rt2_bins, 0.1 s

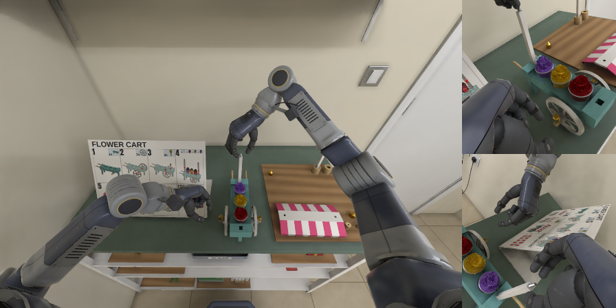R 526 -37 257, 1 0 -100, -32 95 0, 25, tips 15 26 124, 24 67 125, 6 67 125, -10 40 66, -22 39 59. L 374 82 137, -18 -36 -91, -90 43 0, 14, tips 15 -26 124, 15 -68 126, 7 -44 74, -10 -40 66, -22 -40 59. Base. Head 0 41. Camera 118 1 608, 75 0 -66, 0 -100 0

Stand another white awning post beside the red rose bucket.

0 128 128 134 128 128 128 187 128 128 128 128 128 128 128 128 128 128 128 128 128 128 128 128 128 128 128 128 128 216 128 128 128 128 128 128 128 128 128 128 128 128 128 128 128 128 128 128 128 128
